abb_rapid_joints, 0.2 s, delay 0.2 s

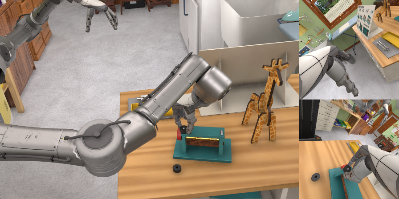R joints 78 38 -54 65 116 -92 -74, 705 -125 110, 0 1 -100, -46 89 1, 11, tips 15 32 134, 16 70 135, 7 48 68, -11 46 60. L joints 15 82 22 130 82 -96 40, 490 464 266, 0 0 -100, -100 0 0, 104, tips 9 10 133, 25 -112 135, 6 -113 135, -11 -113 131. Torso joints 645. Camera 510 -903 758, 10 83 -55, 98 -17 -8
T_ROB_R: MoveAbsJ [78.3,38.5,-54.0,64.5,115.7,-92.4,-74.0], vmax, fine, tool0;
T_ROB_R: g_MoveTo 11.1;
T_ROB_R: Set_thumb [15.5,31.8,134.1];
T_ROB_R: Set_index [16.2,69.7,135.4];
T_ROB_R: Set_middle [7.4,48.4,68.0];
T_ROB_R: Set_ring [-10.7,46.3,60.1];
T_ROB_L: MoveAbsJ [14.8,81.6,22.2,129.8,81.7,-95.6,39.9], vmax, fine, tool0;
T_ROB_L: g_MoveTo 103.7;
T_ROB_L: Set_thumb [8.8,9.9,133.1];
T_ROB_L: Set_index [24.9,-112.5,134.8];
T_ROB_L: Set_middle [6.5,-112.6,135.3];
T_ROB_L: Set_ring [-11.4,-113.3,131.3];
Set_torso [644.5];

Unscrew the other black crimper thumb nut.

T_ROB_R: MoveAbsJ [80.9,33.5,-53.9,55.8,115.2,-102.1,-86.4], vmax, fine, tool0;
T_ROB_R: g_MoveTo 0.0;
T_ROB_R: Set_thumb [16.3,45.6,130.2];
T_ROB_R: Set_index [18.4,54.0,130.6];
T_ROB_R: Set_middle [7.4,48.5,68.0];
T_ROB_R: Set_ring [-10.6,45.5,60.6];
T_ROB_L: MoveAbsJ [14.8,81.5,22.2,129.8,81.7,-95.6,40.0], vmax, fine, tool0;
